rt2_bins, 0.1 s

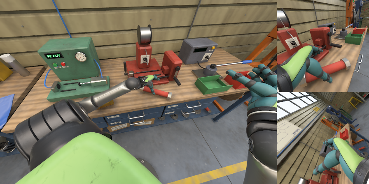R 519 -28 1267, 56 82 14, 82 -57 -2, 96, tips 15 -12 123, 21 106 124, 4 106 125, -13 107 122, -28 104 102. L 544 288 963, 45 -38 -81, -88 -34 -33, 96, tips 15 12 123, 21 -106 124, 4 -106 125, -13 -107 122, -28 -104 102. Camera 107 53 1449, 48 45 -75, 68 -73 0

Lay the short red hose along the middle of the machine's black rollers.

0 128 128 128 128 128 128 0 128 128 128 128 128 128 128 128 128 128 128 128 128 128 128 129 128 121 128 128 128 0 128 124 129 128 132 129 128 133 128 128 133 128 128 131 130
